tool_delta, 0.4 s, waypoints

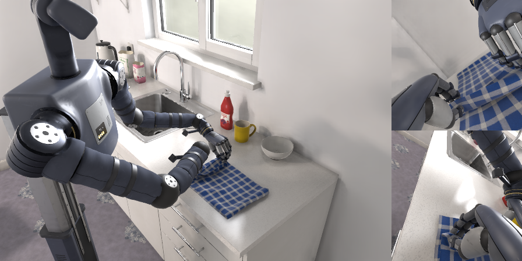R -41 839 1007, 0 100 0, -23 0 97, 0, tips 16 42 122, 21 57 124, 4 58 124, -12 54 122, -27 56 109. L 97 840 1114, 31 87 -38, -55 49 68, 2, tips 16 -41 122, 21 -58 124, 4 -58 125, -13 -54 121, -28 -57 109. Camera 1789, -1 52 85, 100 3 0

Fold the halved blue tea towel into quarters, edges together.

R503496503500500500501t500503499i500498500m500499500r500500500l500500500 L500504503500500500498t500496499i500503499m500502500r500500500l500500500
